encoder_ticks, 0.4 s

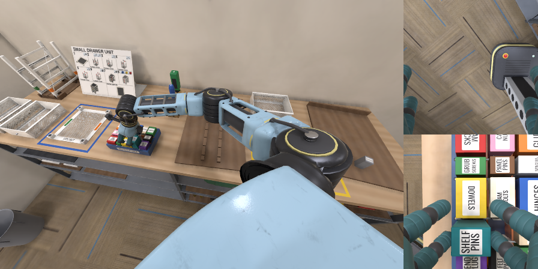R joints 71 21 -81 72 -113 63 -77, 612 -41 881, 32 24 -92, 61 -79 1, 38, tips 19 -27 131, 19 27 131, -19 25 131, -19 -25 131. L joints 3 104 18 105 -70 106 -70, 378 427 1142, 0 0 -100, 0 -100 0, 112, tips 19 66 131, 19 -66 131, -19 -66 131, -19 66 131. Torso joints 706. Base. Head -41 53. Camera 109 -48 1398, 45 -40 -80, -66 -75 0
2856,2288,1128,2863,762,2770,1174,38,19,-27,131,19,27,131,-19,25,131,-19,-25,131,2082,3234,2253,3245,1252,3252,1251,112,19,66,131,19,-66,131,-19,-66,131,-19,66,131,706,0,0,2048,1576,2648

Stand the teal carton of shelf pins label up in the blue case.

2844,2282,1123,2849,756,2754,1169,38,19,-27,131,19,28,131,-19,-5,118,-19,4,118,2082,3234,2253,3245,1252,3252,1251,112,19,66,131,19,-66,131,-19,-66,131,-19,66,131,706,0,0,2048,1578,2648
